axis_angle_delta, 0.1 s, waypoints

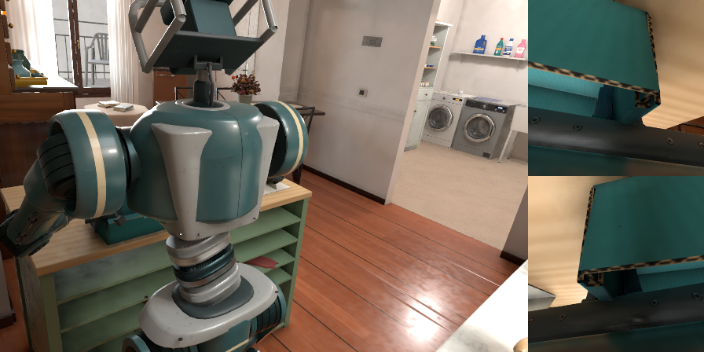R 543 -197 22, 47 -4 -88, -4 100 -7, 15. L 541 50 22, 46 1 -89, -3 100 -1, 10. Base. Camera -579 383 663, 69 -63 -36, -65 -76 10

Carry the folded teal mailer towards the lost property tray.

right position: 0.0 -0.1 -1.6; rotation: -0.57 -0.80 -0.20 1.5
left position: 0.2 0.2 -0.3; rotation: 0.48 -0.86 0.18 1.6; gripper: 0.7
base: 0.0 0.0 0.0
